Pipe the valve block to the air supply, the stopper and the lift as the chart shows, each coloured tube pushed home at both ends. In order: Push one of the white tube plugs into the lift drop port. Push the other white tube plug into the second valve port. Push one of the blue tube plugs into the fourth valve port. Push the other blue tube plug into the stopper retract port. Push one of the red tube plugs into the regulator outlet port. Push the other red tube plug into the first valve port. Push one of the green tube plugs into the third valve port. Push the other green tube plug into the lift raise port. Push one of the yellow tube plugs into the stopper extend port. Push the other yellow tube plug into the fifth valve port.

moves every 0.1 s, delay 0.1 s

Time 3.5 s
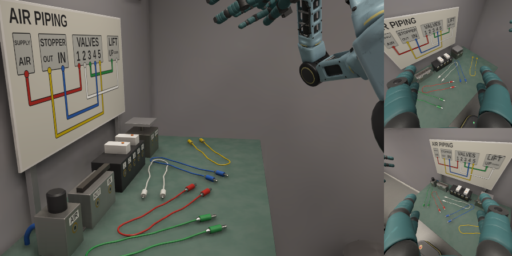C515 R546486492422548460458508591112t519434631i519566631m481566631r481434631e612527541 L527489410444550566576499565112t519566631i519434631m481434631r481566631e563520325

R501499499 L501500499
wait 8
L502499499t500499500i500501500m500501500r500499500
L502498499t500488500i500512500m500512500r500488500
L502497499
Lt500489500i500511500m500511500r500489500
Lt500489500i500511500m500511500r500489500
L501499499t500489497i500511499m500511499r500489499
Lt500489493i500511495m500511495r500489495
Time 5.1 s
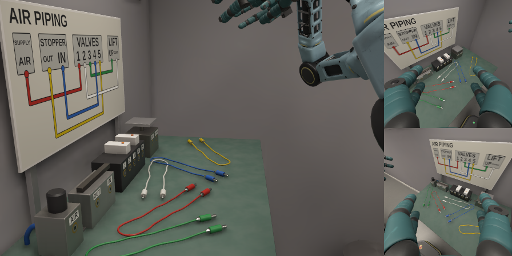C515 R546486492422548460458508591112t519434631i519566631m481566631r481434631e612527541 L527488410444550566576499565084t519549631i519449631m481449631r481551631e563520326

Lt500486485i500511488m500511488r500489488
Lt500485483i500517482m500517482r500483482
Lt500487487i500515485m500515485r500485485
Lt500491491i500511488m500511488r500489488
Lt500491496i500509493m500509493r500491493
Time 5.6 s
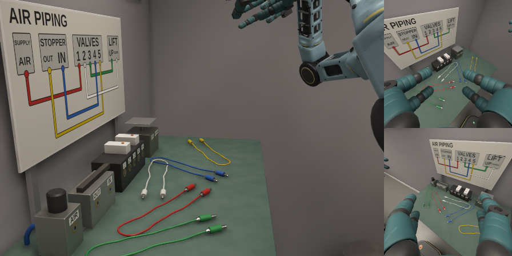C515 R546486492422548460458508591112t519434631i519566631m481566631r481434631e612527541 L527488410444550566576499565044t519529613i519469616m481469616r481531616e563520326

L502499498t500492498i500508496m500508496r500492496
Lt500496499i500505498m500505498r500495498
Lt500498500
Lt500498499i500503498m500503498r500497498
Lt500496498i500505497m500505497r500495497
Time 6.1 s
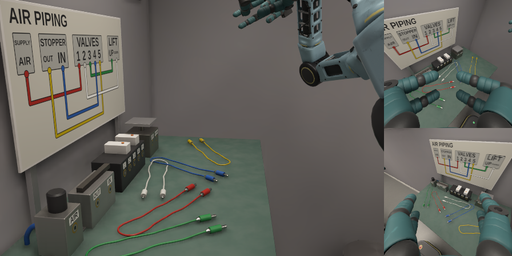C515 R546486492422548460458508591112t519434631i519566631m481566631r481434631e612527541 L527488410444550566576499565024t519519609i519479609m481479609r481521609e563520325

Lt500499499i500502499m500502499r500498499
Lt500501501i500501501m500501501r500499501
L502500500501500500500t500502501
L505500506503502497500
L510500516508505491500e498502503
L518500529515510483500e497503506
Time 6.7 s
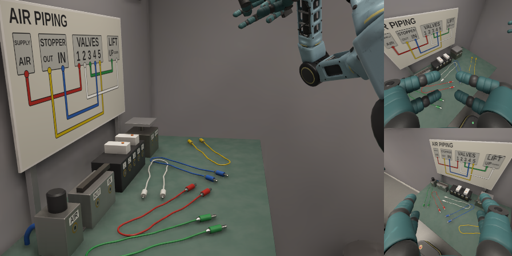C515 R546486492422548460458508591112t519434631i519566631m481566631r481434631e612527541 L528488412446549568577496564022t519519609i519481609m481481609r481519609e563520326

L526497541523514473500e497505506
L536492550531518461500e496507510
L544482555538520447500e495509513
L547468554543522433500e494512517
L543453549546523419500e494515519
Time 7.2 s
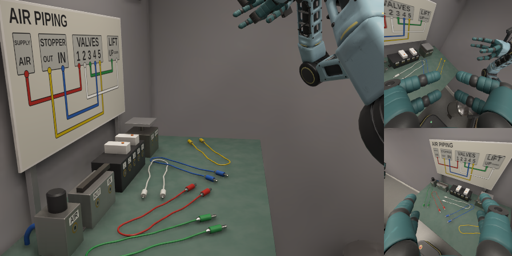C515 R546486492422548460459508591112t519434631i519566631m481566631r481434631e612527541 L542484431486535593569437534022t519519609i519481609m481481609r481519609e561522330

L529438539547523404500e494516521
L504428527546523391500e494517524
L470427517544524379500e494517527
L433441510541524370500e495519529
L398468508538524363500e496520530
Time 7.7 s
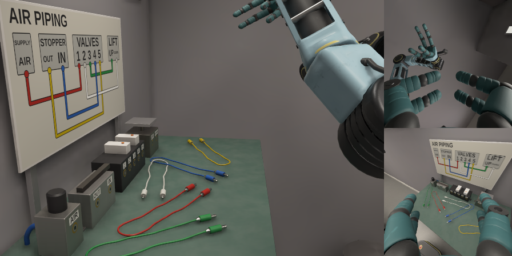C515 R546486492422548460459508591112t519434631i519566631m481566631r481434631e612527541 L544457442518465592445419480022t519519609i519481609m481481609r481519609e559526339

L373508510536524359500e498521530
L363554516534521358500e499520530
L369600522532518359500e501521530
L390637527530514362500e502521530
L421661528529509366500e504523530
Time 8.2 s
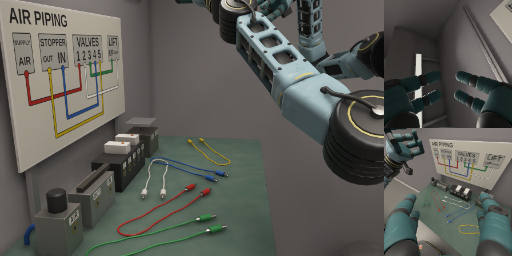C515 R545486492422548460459508591112t519434631i519566631m481566631r481434631e612527541 L494474448449457574439579504022t519519609i519481609m481481609r481519609e558533350

L456671528528505371500e507525529
L490667527526501379500e509525528
L518651525523498390500e510524526
L535627522519496403500e511522523
L543600518515495419500e510518519
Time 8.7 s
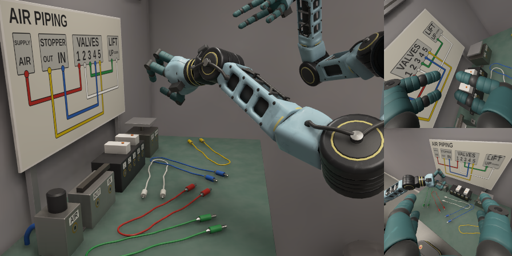C515 R546486492422548460459508591112t519434631i519566631m481566631r481434631e612527541 L486536459442531575575557534022t519519609i519481609m481481609r481519609e562543359

L541572514511495437500e508514515
L532547509507497456500
L521526505503498474500
hold
L505504499500500495500
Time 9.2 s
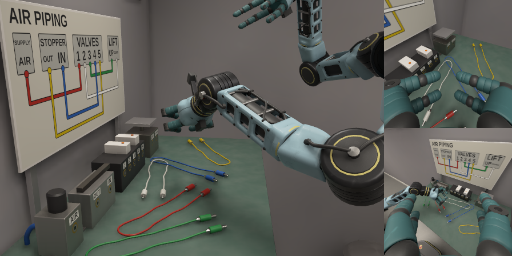C515 R546486492422548460458508591112t519434631i519566631m481566631r481434631e612527541 L497556463464553577591501541022t519519609i519481609m481481609r481519609e564547363

hold
L501499499
hold
hold
L501499499 B504496505
B514487517
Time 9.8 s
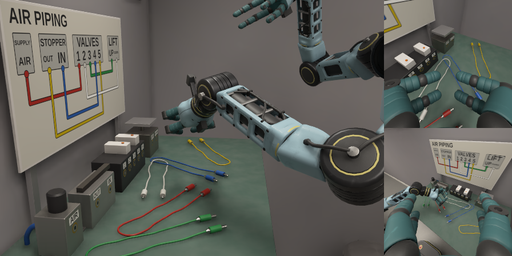C515 R546486492422548460458508591112t519434631i519566631m481566631r481434631e611527542 L498556463465553577591500541022t519519609i519481609m481481609r481519609e564547364

B527476532
B536468543
B540465547
B537468544
B528475533
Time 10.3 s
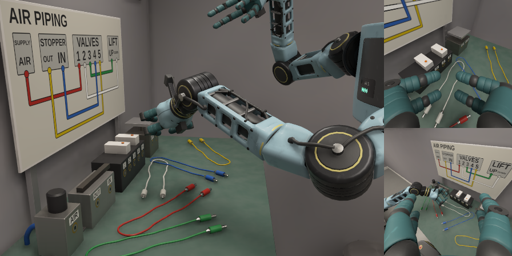C515 R521487494428548450447508585112t519434631i519566631m481566631r481434631e578527551 L477557459456553572585500552022t519519609i519481609m481481609r481519609e556547368

B514487518
hold
hold
hold
hold
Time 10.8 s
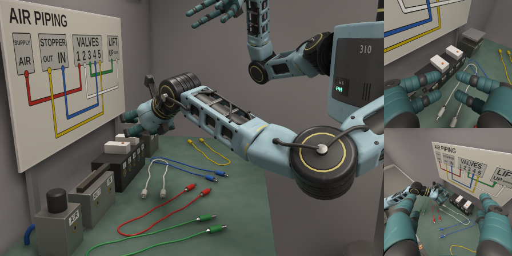C515 R515486492430548447443507582112t519434631i519566631m481566631r481434631e571526553 L472556455452553570583500556022t519519609i519481609m481481609r481519609e554547369

hold
hold
hold
hold
hold
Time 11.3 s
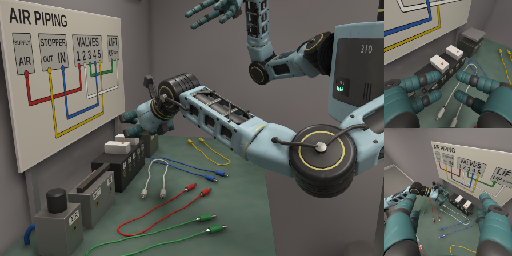C515 R513486493430548447443508582112t519434631i519566631m481566631r481434631e570526553 L471556456453553570583500556022t519519609i519481609m481481609r481519609e554547369

hold
L501509500501500501500
L501520500502500502500
L502533499504500503500
L502541499505500503500
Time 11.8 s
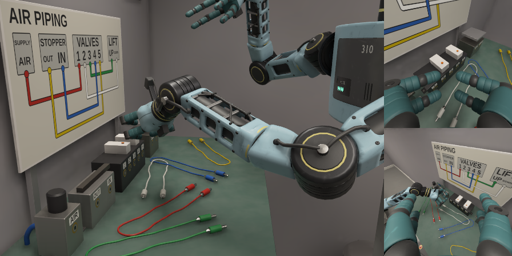C515 R513486493430548447443508582112t519434631i519566631m481566631r481434631e571527553 L471560456452552571583500556022t519519609i519481609m481481609r481519609e556550369

L502547499506500504500
L502549500506500504500
L502546500505500504500
L502541500505500503500
L502533499504500503500
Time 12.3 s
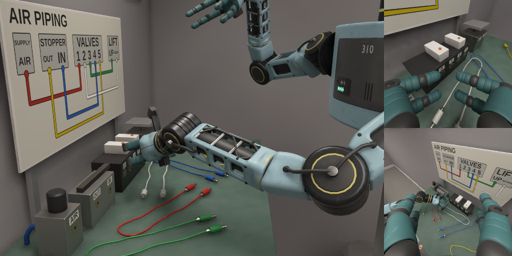C515 R513486493430548447443508582112t519434631i519566631m481566631r481434631e571527553 L471577456450545574583500556022t519519609i519481609m481481609r481519609e561557370

L502526499
L502517499
L501509499501500501500
L501504499
hold
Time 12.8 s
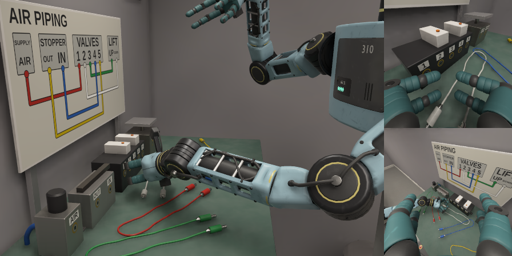C515 R513486493430548447443508582112t519434631i519566631m481566631r481434631e571527553 L472585456449541576583500556022t519519609i519481609m481481609r481519609e563559372

hold
hold
hold
L499506500500501500500
L497512500
L496518500
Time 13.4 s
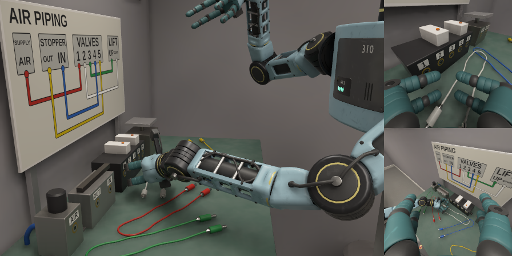C515 R514486493430548447443508582112t519434631i519566631m481566631r481434631e571527553 L471587456449541576583500555022t519519609i519481609m481481609r481519609e563559373

L498519500500501500500
L499517499
L501513499
hold
hold
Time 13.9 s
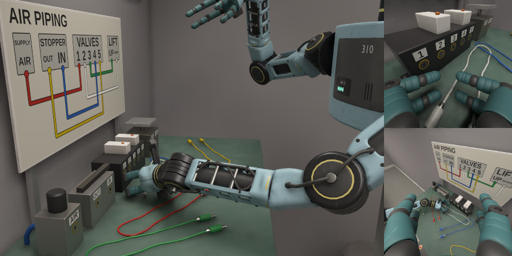C515 R514486493430548447443508582112t519434631i519566631m481566631r481434631e571526553 L470593457450541577584500554022t519519609i519481609m481481609r481519609e563559376

L501504499r500501500
hold
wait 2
L502501499t500495500i500505500m500504501r500496501
L502499499
Lt500495500i500505500m500505500
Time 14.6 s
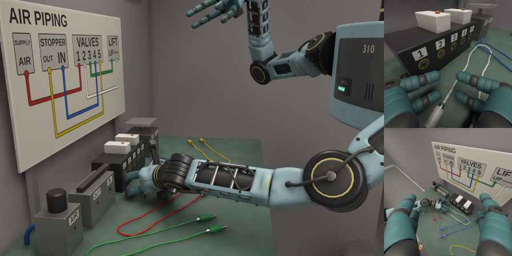C515 R514486493430548447443508582112t519434631i519566631m481566631r481434631e570527553 L470593457450541576584500554017t519517609i519483609m481482609r481519609e563559376

Lt500495500i500505500m500506500r500495500
Lt500495500i500505500m500506499r500495499
Lt500495500i500505500m500505500r500495500
Lt500495500i500505500m500505500r500495500
Lt500495500i500505500m500505500r500495500
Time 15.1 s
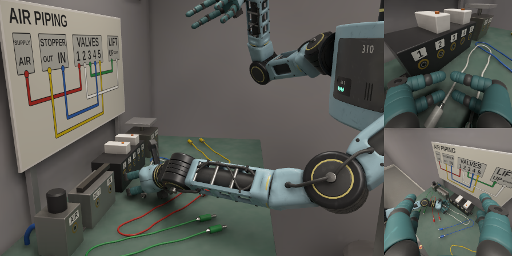C515 R514486493430548447443508582112t519434631i519566631m481566631r481434631e571527553 L470593457450541577584500554003t519509609i519490609m481489609r481513609e563559376

Lt500495500i500505500m500505500r500495500
Lt500495500i500505500m500505500r500494499
Lt500495500i500506500m500505500r500494499
Lt500495499m500506499r500494498
Lt500497497i500504496m500503497r500496497
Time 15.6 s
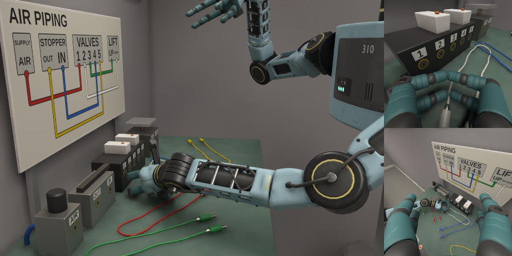C515 R514486493430548447443508582112t519434631i519566631m481566631r481434631e571527553 L470592457450541577584500554000t519505611i519493612m481494610r481510611e563559376

Lt500494494i500509492m500507494r500491493
Lt500491492i500514488m500511490r500487490
Lt500490492i500516487m500514489r500485488
Lt500490492i500515487
Lr500486489
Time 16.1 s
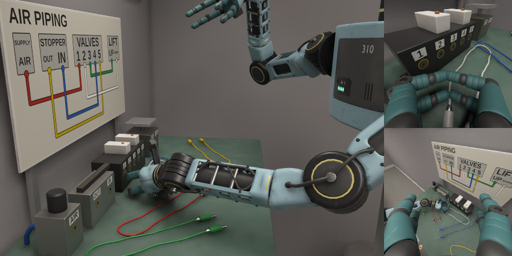C515 R513486493430548447443508582112t519434631i519566631m481566631r481434631e571527553 L470592457450541577584500554000t519504610i519494611m481496609r481508610e563559376

Lm500512490
hold
hold
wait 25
L503492498
L506484499500501500500
